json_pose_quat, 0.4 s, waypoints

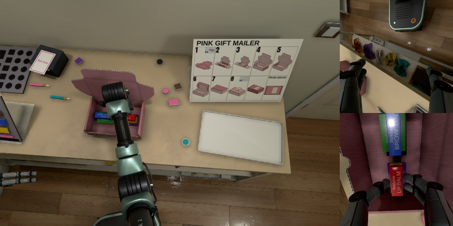R 611 -178 61, 0 0 -100, 96 -27 0, 29, tips 0 -23 146, 12 23 146, -12 23 147. L 419 242 88, -1 -47 -89, 1 89 -47, 126, tips 0 75 145, 12 -74 147, -12 -74 147. Base. Camera 252 -298 1004, 34 -6 -94, -19 -98 0
{"right": {"position": [0.611, -0.178, 0.061], "rotation": [0.001, -0.797, -0.604, 0.000], "gripper": 0.029, "thumb": [0.000, -0.023, 0.146], "index": [0.012, 0.023, 0.146], "middle": [-0.012, 0.023, 0.147]}, "left": {"position": [0.419, 0.242, 0.088], "rotation": [0.003, -0.008, -0.971, 0.240], "gripper": 0.126, "thumb": [0.000, 0.075, 0.145], "index": [0.012, -0.074, 0.147], "middle": [-0.012, -0.074, 0.147]}, "base": [0.000, 0.000, 0.000]}

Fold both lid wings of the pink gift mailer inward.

{"right": {"rotation": [0.001, -0.797, -0.604, -0.001], "gripper": 0.042, "thumb": [0.000, -0.030, 0.145], "index": [0.012, 0.029, 0.146], "middle": [-0.012, 0.029, 0.147]}, "left": {"position": [0.418, 0.242, 0.088], "rotation": [0.003, -0.008, -0.971, 0.239]}}
